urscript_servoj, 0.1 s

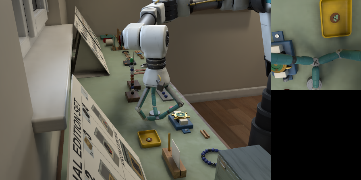R joints 91 3 -96 73 -92 82 -81, 521 157 756, -3 2 -100, 88 -48 -4, 13, tips 0 -12 166, 12 6 167, -12 6 167. Torso joints 255. Camera 637 915 1213, -5 -92 -40, -100 7 -2
servoj([1.5841, 0.0576, -1.6730, 1.2771, -1.6139, 1.4257, -1.4175])
rq_move(236)
set_thumb([0.000, -0.012, 0.166])
set_index([0.012, 0.006, 0.167])
set_middle([-0.012, 0.006, 0.167])
set_torso([0.255])

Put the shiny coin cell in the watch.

servoj([1.6113, 0.0771, -1.6614, 1.3838, -1.6025, 1.4498, -1.3333])
rq_move(255)
set_thumb([0.000, -0.007, 0.163])
set_index([0.004, 0.003, 0.163])
set_middle([-0.004, 0.002, 0.162])
